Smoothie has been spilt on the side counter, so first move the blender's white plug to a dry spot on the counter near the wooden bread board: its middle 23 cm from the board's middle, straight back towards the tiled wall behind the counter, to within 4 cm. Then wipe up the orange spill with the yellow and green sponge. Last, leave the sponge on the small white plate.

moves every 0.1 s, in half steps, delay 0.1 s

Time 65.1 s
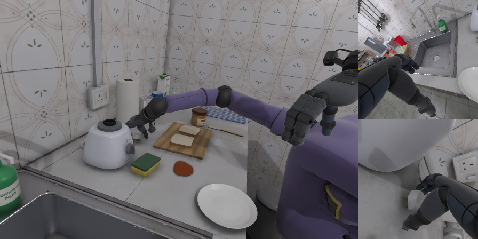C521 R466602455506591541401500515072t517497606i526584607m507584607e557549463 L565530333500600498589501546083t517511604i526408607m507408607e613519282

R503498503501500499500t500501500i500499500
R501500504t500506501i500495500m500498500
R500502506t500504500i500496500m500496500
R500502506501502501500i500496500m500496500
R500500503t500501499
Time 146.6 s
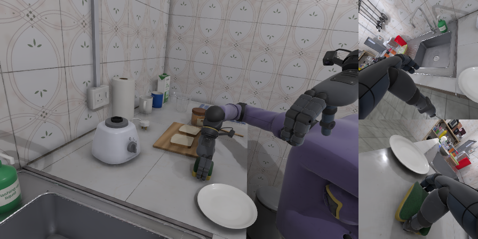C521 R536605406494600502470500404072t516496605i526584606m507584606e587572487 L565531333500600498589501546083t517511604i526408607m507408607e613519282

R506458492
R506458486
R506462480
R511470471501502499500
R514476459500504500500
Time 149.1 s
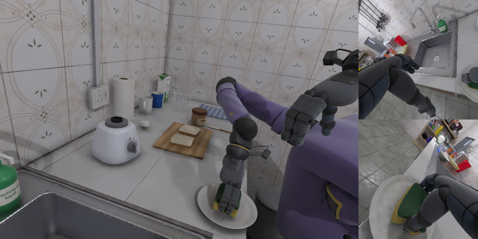C521 R548599366494600503461500408072t516496605i526583606m507583606e557540461 L565531333500600498589501546083t517511604i526408607m507408607e613519282

R500504500
R501504499
R503504500
R503504500500502500500
R503504500
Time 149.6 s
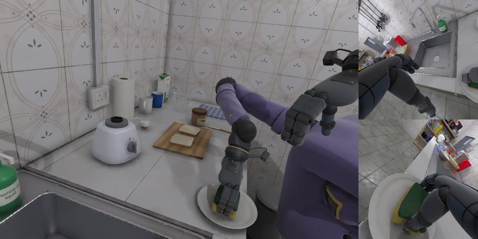C521 R547601366494600503459500409072t516496605i526583606m507583606e557540460 L565531333500600498589501546083t517511604i526408607m507408607e613519282

hold
hold
hold
hold
Ri500497500m500497500
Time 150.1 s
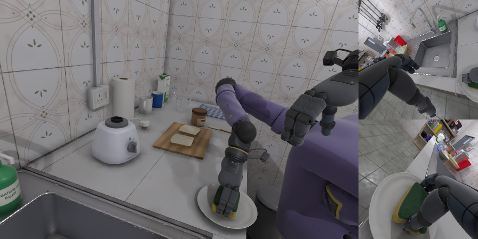C521 R547602366494600503459500409072t516496605i526583606m507583606e557541460 L565531333500600498589501546083t517511604i526408607m507408607e613519282

Rt501499500i500503499m500503499
Rt500489497i500513496m500513496
Rt499484494i500518494m500518494
Rt501485492i500516494m500516494
Rt500490494
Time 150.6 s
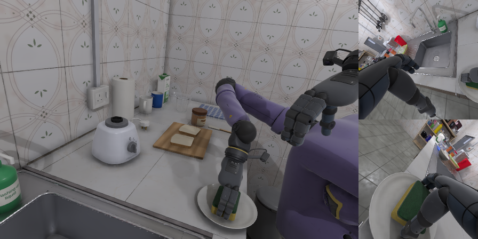C521 R547602366494600503459500409083t516481600i526601601m507601601e557541460 L565531333500600498589501546083t517511604i526408607m507408607e613519282

Rt500496497i500504498m500504498
Rt500499499
hold
Ri500499500m500499500
hold
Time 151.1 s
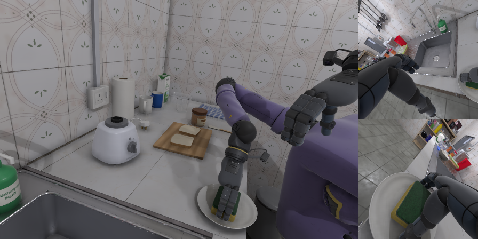C521 R547602366494600503459500409083t517477597i526605599m507605599e557541460 L565531333500600498589501546083t517511604i526408607m507408607e613519282

hold
R503488500
R503478500
R504470499
R503462497
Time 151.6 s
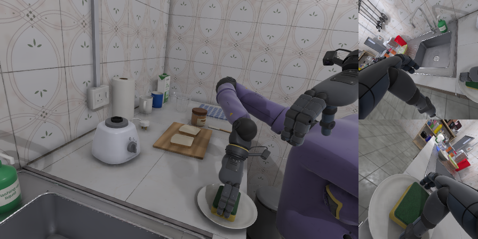C521 R547598366494600503459500409083t517477597i526604599m507604599e558539461 L565531333500600498589501546083t517511604i526408607m507408607e613519282

R501454499500500503500
R504448502
R504448507500504500500
R501448513501508499500e511494512
R498450521499510499500
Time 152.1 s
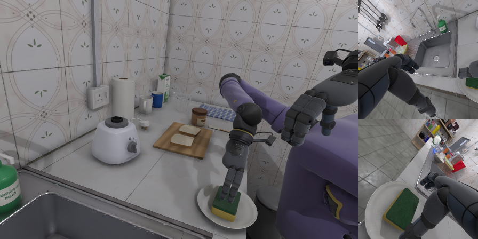C521 R547585367494600503457500410083t517477597i526604599m507604599e561535463 L565531333500600498589501546083t517511604i526408607m507408607e613519282

R496452531499510499500
R496454537500510500500
R496456537500510500500
R499460537500512497500
R499464537500514497500
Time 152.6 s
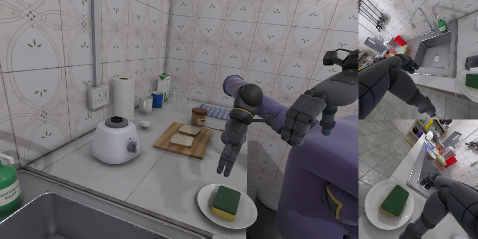C521 R546575376495600503449500414083t517477597i526604599m507604599e566538470 L565530333500600498589501546083t517511604i526408607m507408607e613519282

R499466540499514499500
R500468541497514497500
R499472542497514497500
R498476544500514497500
R500478544500514497500
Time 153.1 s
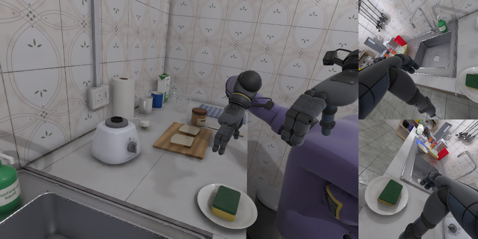C521 R545567388498600501438499422083t517477597i526604599m507604599e572544477 L565531333500600498589501546083t517511604i526408607m507408607e613519282

R502482540499512499500
R502488531499508499500
R502492520499506499500
R503494509500504500500
hold
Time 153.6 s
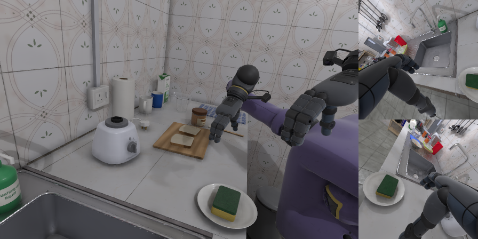C521 R544564396500600500431499428083t517477597i526604599m507604599e576551481 L565531333500600498589501546083t517511604i526408607m507408607e613519282

hold
hold
hold
hold
hold
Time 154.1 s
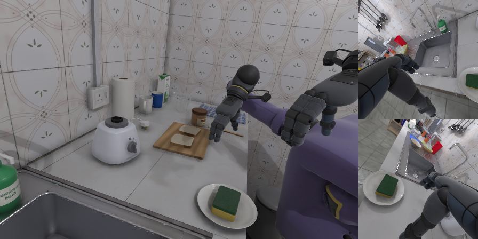C521 R544564396499600500431500428083t517477597i526604599m507604599e576551481 L565531333500600498589501546083t517511604i526408607m507408607e613519282

hold
hold
hold
hold
hold
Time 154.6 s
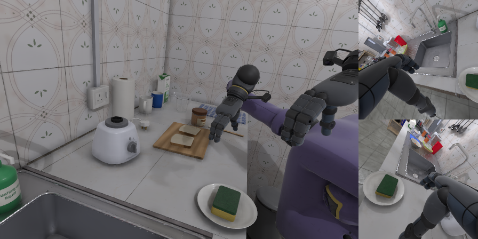C521 R544564396499600500431500428083t517477597i526604599m507604599e576551481 L565531333500600498589501546083t517511604i526408607m507408607e613519282

hold
hold
hold
hold
hold
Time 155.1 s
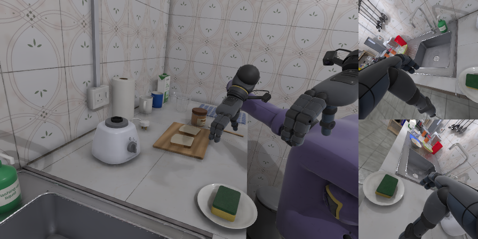C521 R544564396499600500431500428083t517477597i526604599m507604599e576551481 L565531333500600498589501546083t517511604i526408607m507408607e613519282

done
